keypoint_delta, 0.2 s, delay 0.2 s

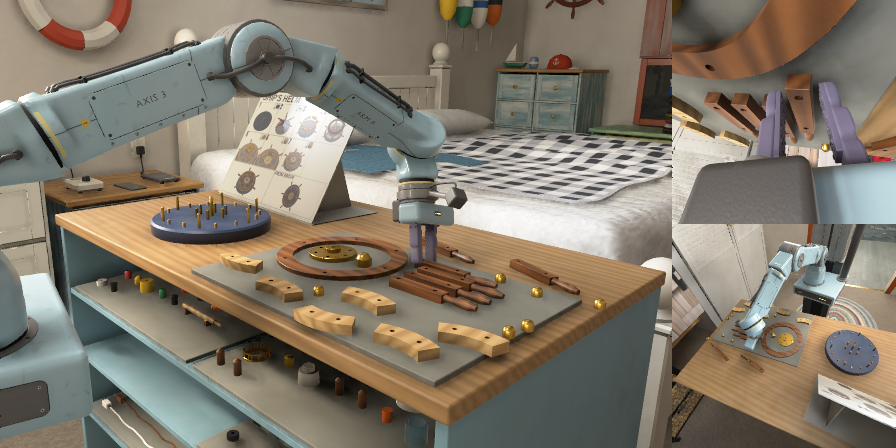R 139 300 945, 2 94 -35, 71 24 67, 27. Base. Camera 332, 0 25 97, 100 -1 0

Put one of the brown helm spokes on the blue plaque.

R500500499520506518482494482 B500500500
